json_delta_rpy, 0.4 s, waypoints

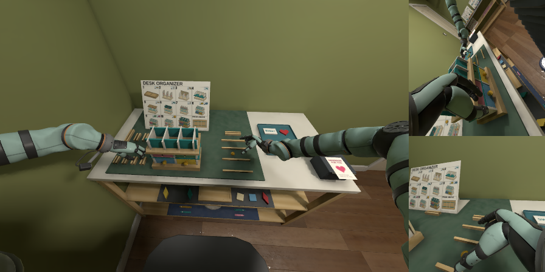R 565 -171 898, 5 76 -64, 100 -7 -1, 59, tips 13 -9 104, 13 88 104, 5 37 62. L 417 290 978, 17 0 -99, -30 95 -5, 20, tips 12 -23 105, 18 -56 105, 4 -56 105. Base. Camera 110 4 1435, 69 3 -72, 4 -100 0

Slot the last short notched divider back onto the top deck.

{"right": {"position": {"x": -0.6, "y": 2.4, "z": -16.3}, "rotation": {"roll": 0.0, "pitch": -0.4, "yaw": 0.0}, "grip": 0.56, "thumb": {"thumb_x": 0.2, "thumb_y": 10.6, "thumb_z": 0.7}, "index": {"index_x": -0.5, "index_y": -11.7, "index_z": 0.7}, "middle": {"middle_x": 0.0, "middle_y": 0.0, "middle_z": -0.1}}, "left": {"position": {"x": 0.0, "y": 0.2, "z": -0.1}, "thumb": {"thumb_x": -0.4, "thumb_y": -0.5, "thumb_z": 0.1}, "index": {"index_x": 0.5, "index_y": 0.5, "index_z": 0.0}, "middle": {"middle_x": 0.0, "middle_y": -0.1, "middle_z": 0.0}}, "base": {"forward": -0.2, "left": 0.2, "turn_left": 0.0}}
